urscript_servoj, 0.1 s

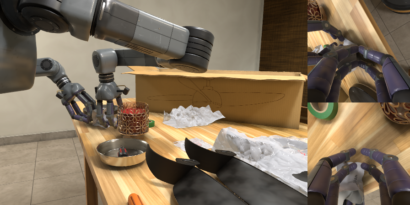R joints 64 51 -78 114 -115 87 58, 498 -107 20, 13 -3 -99, -99 -6 -13, 11, tips 22 -15 176, 22 15 176, -22 14 175, -22 -14 175. L joints 31 54 -54 128 74 -60 -27, 507 11 27, 6 -64 -77, -8 76 -64, 0, tips 22 6 175, 22 -7 175, -22 -7 175, -22 6 175. Torso joints 542. Camera -379 -660 296, 91 38 -18, 39 -92 0
servoj([1.1140, 0.8953, -1.3576, 1.9930, -2.0144, 1.5104, 1.0144]) # right
rq_move(237) # right
set_thumb([0.022, -0.015, 0.176]) # right
set_index([0.022, 0.015, 0.176]) # right
set_middle([-0.022, 0.014, 0.175]) # right
set_ring([-0.022, -0.014, 0.175]) # right
servoj([0.5357, 0.9500, -0.9352, 2.2265, 1.2843, -1.0387, -0.4787]) # left
rq_move(255) # left
set_thumb([0.022, 0.006, 0.175]) # left
set_index([0.022, -0.007, 0.175]) # left
set_middle([-0.022, -0.007, 0.175]) # left
set_ring([-0.022, 0.006, 0.175]) # left
set_torso([0.542])

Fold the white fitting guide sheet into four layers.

servoj([1.1154, 0.8666, -1.3532, 1.9293, -1.9575, 1.5399, 0.9746]) # right
rq_move(229) # right
set_thumb([0.022, -0.017, 0.176]) # right
set_index([0.022, 0.018, 0.176]) # right
set_middle([-0.022, 0.018, 0.176]) # right
set_ring([-0.022, -0.018, 0.176]) # right
servoj([0.5506, 0.9450, -0.9297, 2.2151, 1.3153, -1.0560, -0.5095]) # left
rq_move(254) # left
set_thumb([0.022, -0.014, 0.165]) # left
set_index([0.022, 0.021, 0.159]) # left
set_middle([-0.022, 0.021, 0.159]) # left
set_ring([-0.022, -0.023, 0.159]) # left
